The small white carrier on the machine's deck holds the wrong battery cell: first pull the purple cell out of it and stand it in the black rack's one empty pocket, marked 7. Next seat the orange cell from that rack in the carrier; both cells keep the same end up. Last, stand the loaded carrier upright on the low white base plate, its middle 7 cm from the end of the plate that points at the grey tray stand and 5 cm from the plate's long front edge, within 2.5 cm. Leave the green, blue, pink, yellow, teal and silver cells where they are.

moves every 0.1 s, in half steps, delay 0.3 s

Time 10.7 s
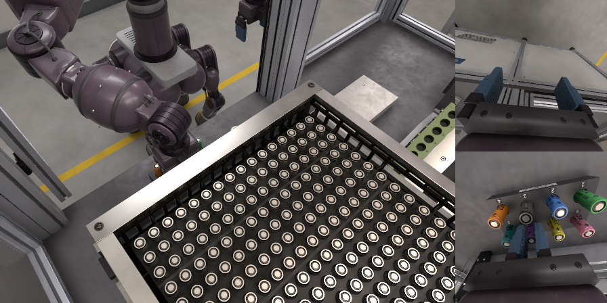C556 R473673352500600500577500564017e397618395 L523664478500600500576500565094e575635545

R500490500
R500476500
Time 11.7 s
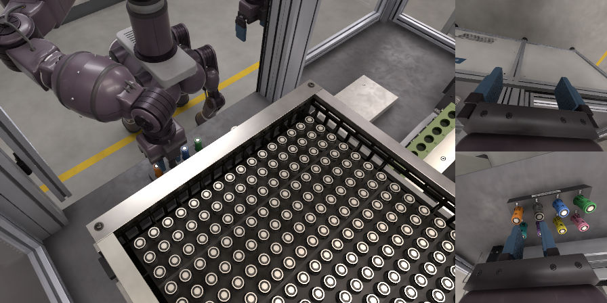C556 R462664354500600500577500564032e383612395 L523663478500600500576500565094e575635545

R494502501 L500500500
R497502499
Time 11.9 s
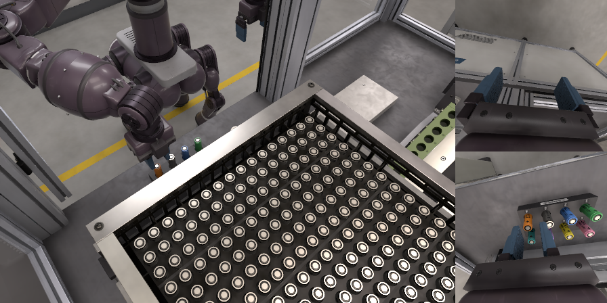C556 R458664355500600500577500564032e380611395 L523663478500600500576500565094e575635545

hold
hold
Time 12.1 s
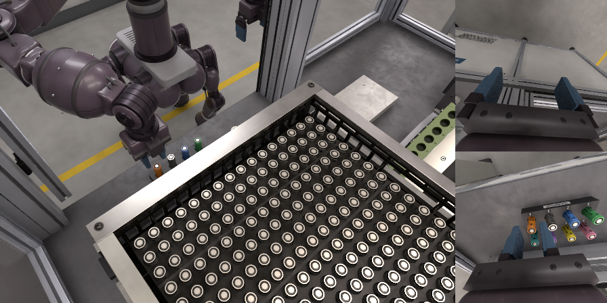C556 R456665356500600500577500564032e379611395 L523663478500600500576500564094e575635544

hold
hold
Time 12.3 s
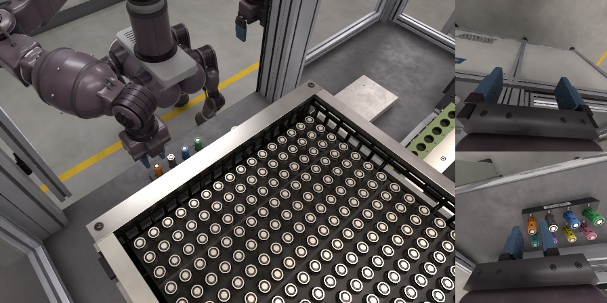C556 R456665356500600500577500564032e379611395 L523663478500600500576500564094e575635544

R508512493
R514522484
R512534486
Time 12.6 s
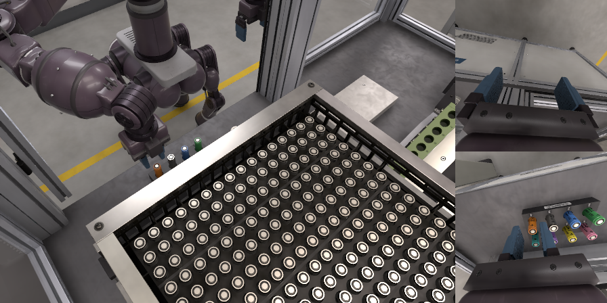C556 R456665356500600500577500564032e379611395 L523663478500600500576500564094e575635544

R506536491
R502532499
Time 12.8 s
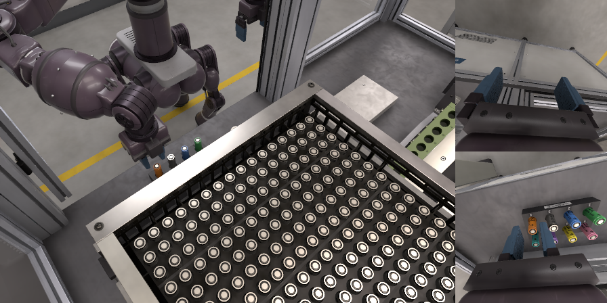C556 R456665355500600500577500564032e380611395 L523663478500600500576500565094e575635545

R500522500500500500500
R500512500
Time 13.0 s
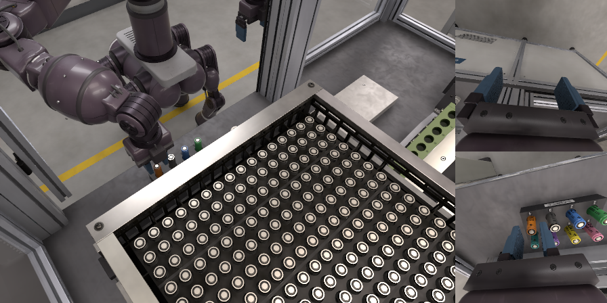C556 R458670353500600500577500564032e383614395 L523663478500600500576500565094e575635544

R500504500
hold
